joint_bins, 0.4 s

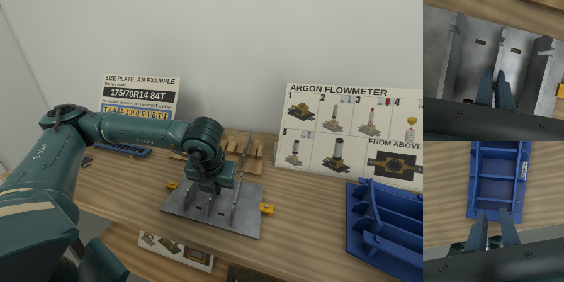R joints 107 48 -75 111 -85 97 49, 453 -172 175, 35 10 -93, 27 -96 0, 20. L joints 101 61 -91 135 -103 92 90, 390 228 37, 36 10 -93, 28 -96 1, 6. Torso joints 262. Base. Head 34 28. Camera 105 51 367, 73 49 -48, 56 -83 0

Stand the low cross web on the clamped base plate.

128 128 128 128 128 128 128 46 127 128 127 128 127 127 128 46 128 128 128 128 128 128
